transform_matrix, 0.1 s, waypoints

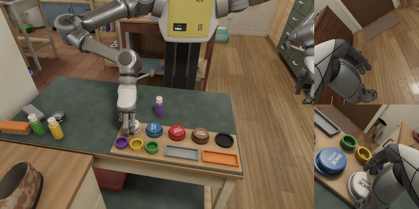R 645 -244 841, 2 0 -100, 100 -4 2, 66, tips 12 10 134, 26 92 136, 7 92 135, -11 43 67. L 565 401 922, 0 0 -100, -100 -9 0, 42, tips 14 -21 135, 25 -80 135, 7 -80 135, -12 -81 131. Base. Camera 1193 -137 1376, -78 -2 -63, -2 100 0
right matrix: 0.037 0.999 0.024 0.645 0.999 -0.037 -0.005 -0.244 -0.004 0.024 -1.000 0.841; gripper: 0.066; thumb: 0.012 0.010 0.134; index: 0.026 0.092 0.136; middle: 0.007 0.092 0.135; ring: -0.011 0.043 0.067
left matrix: 0.085 -0.996 0.001 0.565 -0.996 -0.085 0.000 0.401 0.000 -0.001 -1.000 0.922; gripper: 0.042; thumb: 0.014 -0.021 0.135; index: 0.025 -0.080 0.135; middle: 0.007 -0.080 0.135; ring: -0.012 -0.081 0.131
base: 0.000 0.000 0.000

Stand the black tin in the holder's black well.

right index: 0.026 0.093 0.136; middle: 0.007 0.093 0.135; ring: -0.011 0.044 0.071
left matrix: 0.086 -0.996 0.002 0.565 -0.996 -0.086 0.002 0.401 -0.002 -0.003 -1.000 0.922; gripper: 0.043; thumb: 0.013 -0.021 0.134
base: 0.001 0.000 0.000
